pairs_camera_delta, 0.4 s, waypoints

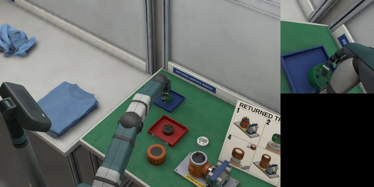R 137 11 2158, 14 72 68, 25 -69 68, 49, tips 15 3 124, 15 90 125, 6 44 74. Base. Camera 1570, -5 -71 -71

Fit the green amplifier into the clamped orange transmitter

position x=-3 y=+0 z=+0 rotation rx=-1.8 ry=-2.4 rz=-27.5 thumb thumb_x=+0 thumb_y=+0 thumb_z=+0 index index_x=+0 index_y=+0 index_z=+0 middle middle_x=+0 middle_y=+0 middle_z=+0 | base forward=+0 left=+0 turn_left=+0.0
